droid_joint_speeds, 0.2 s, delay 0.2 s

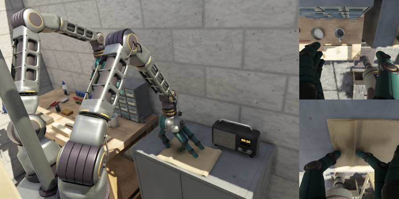R joints -32 58 -34 101 13 31 87, 673 -96 32, 0 -4 -100, 5 -100 4, 62, tips 0 -47 232, 37 165 206, 0 43 234, -37 160 211. L joints -3 23 -19 92 -14 62 82, 666 411 337, 0 0 -100, 0 -100 0, 202, tips 0 120 232, 37 -117 234, 0 -117 234, -37 -117 234. Torso joints 220. Camera -234 -768 935, 67 60 -44, 61 -78 -13

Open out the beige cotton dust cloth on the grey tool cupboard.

[0.01, -0.02, -0.01, 0.00, -0.01, 0.01, -0.02, 0.69, 0.000, 0.000, 0.000, 0.000, 0.000, 0.000, 0.000, 0.000, 0.000, 0.000, 0.000, 0.000, 0.00, 0.00, 0.00, 0.00, 0.00, 0.00, 0.00, 0.00, 0.000, 0.000, 0.000, 0.000, 0.000, 0.000, 0.000, 0.000, 0.000, 0.000, 0.000, 0.000, 0.000]
